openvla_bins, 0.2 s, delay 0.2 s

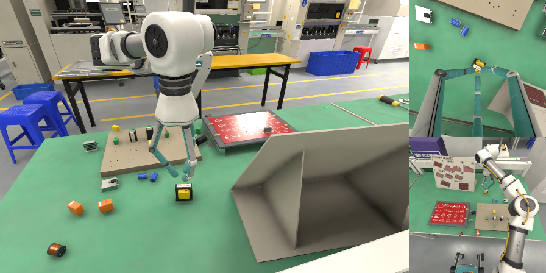R -55 87 492, 0 85 53, 100 -2 4, 16, tips 0 -14 199, 13 8 200, -13 7 199. Base. Camera 398, 0 -85 -53

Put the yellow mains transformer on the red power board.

128 135 132 128 128 128 24 128 128 128 128 128 128 128 128 128 128 128 128
